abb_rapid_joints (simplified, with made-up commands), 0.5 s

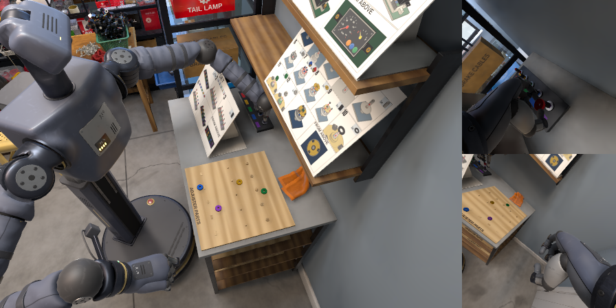R joints 36 77 -19 123 92 -73 -1, 441 -300 352, 0 0 -100, 76 64 0, 11, tips 17 28 107, 17 66 108, 6 43 74, -10 40 66, -21 39 60. L joints 70 56 -101 68 59 -82 131, 511 550 71, 2 -1 -100, 31 -95 2, 11, tips 18 -28 106, 18 -65 108, 6 -45 62, -10 -43 56, -22 -42 51. Torso joints 790. Base. Camera 662 -400 1082, -19 55 -81, 95 31 -1
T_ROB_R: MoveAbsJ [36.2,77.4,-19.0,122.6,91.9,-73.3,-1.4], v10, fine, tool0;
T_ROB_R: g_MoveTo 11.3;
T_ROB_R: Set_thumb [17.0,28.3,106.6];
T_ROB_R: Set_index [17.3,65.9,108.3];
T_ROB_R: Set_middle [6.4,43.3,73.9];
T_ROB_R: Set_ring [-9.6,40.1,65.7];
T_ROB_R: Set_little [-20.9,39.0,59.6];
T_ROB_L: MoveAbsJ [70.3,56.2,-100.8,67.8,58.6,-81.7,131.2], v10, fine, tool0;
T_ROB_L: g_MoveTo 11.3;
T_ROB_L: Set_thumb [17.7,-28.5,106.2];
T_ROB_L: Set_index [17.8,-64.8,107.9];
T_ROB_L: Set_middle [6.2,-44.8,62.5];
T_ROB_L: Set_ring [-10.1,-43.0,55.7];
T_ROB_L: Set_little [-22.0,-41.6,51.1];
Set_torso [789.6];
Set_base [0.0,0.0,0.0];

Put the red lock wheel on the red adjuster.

T_ROB_R: g_MoveTo 11.6;
T_ROB_R: Set_thumb [17.0,28.4,106.6];
T_ROB_R: Set_index [17.1,65.8,108.2];
T_ROB_R: Set_middle [6.4,43.4,73.1];
T_ROB_R: Set_ring [-9.6,40.0,65.7];
T_ROB_R: Set_little [-21.3,39.1,58.9];
T_ROB_L: MoveAbsJ [65.3,71.4,-99.1,68.8,57.5,-70.5,122.4], v300, fine, tool0;
T_ROB_L: g_MoveTo 0.0;
T_ROB_L: Set_thumb [17.0,-31.1,104.5];
T_ROB_L: Set_index [18.6,-60.1,106.0];
T_ROB_L: Set_ring [-10.4,-42.5,55.8];
T_ROB_L: Set_little [-21.6,-41.6,51.3];
Set_base [0.1,0.0,0.0];
